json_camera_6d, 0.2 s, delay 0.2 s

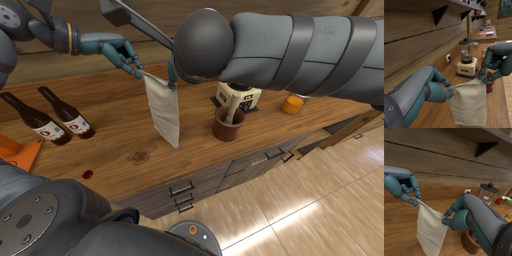R -52 -124 344, -39 29 87, 25 -88 41, 0, tips 15 38 126, 17 53 126, 6 45 63, -10 43 56, -22 42 51. L -154 -162 373, 52 55 65, -41 83 -37, 0, tips 15 -39 125, 19 -53 126, 6 -45 63, -10 -43 56, -22 -42 51. Camera 489, 0 -65 -76
{"right": {"position": [-0.052, -0.124, 0.344], "rotation": [-0.885, -0.377, -0.272, 0.249, -0.879, 0.407], "gripper": 0.000, "thumb": [0.015, 0.038, 0.126], "index": [0.017, 0.053, 0.126], "middle": [0.006, 0.045, 0.063], "ring": [-0.010, 0.043, 0.056], "little": [-0.022, 0.042, 0.051]}, "left": {"position": [-0.154, -0.162, 0.373], "rotation": [0.746, 0.075, -0.661, -0.414, 0.830, -0.374], "gripper": 0.000, "thumb": [0.015, -0.039, 0.125], "index": [0.019, -0.053, 0.126], "middle": [0.006, -0.045, 0.063], "ring": [-0.010, -0.043, 0.056], "little": [-0.022, -0.042, 0.051]}}

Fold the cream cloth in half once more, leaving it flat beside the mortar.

{"right": {"position": [-0.041, -0.129, 0.372], "rotation": [-0.885, -0.383, -0.266, 0.257, -0.877, 0.406], "gripper": 0.000, "thumb": [0.017, 0.054, 0.120], "index": [0.019, 0.038, 0.121], "middle": [0.006, 0.045, 0.063], "ring": [-0.010, 0.043, 0.056], "little": [-0.021, 0.042, 0.051]}, "left": {"position": [-0.144, -0.166, 0.402], "rotation": [0.746, 0.075, -0.661, -0.414, 0.830, -0.374], "gripper": 0.000, "thumb": [0.016, -0.054, 0.120], "index": [0.019, -0.038, 0.120], "middle": [0.006, -0.045, 0.063], "ring": [-0.010, -0.043, 0.055], "little": [-0.021, -0.042, 0.051]}}
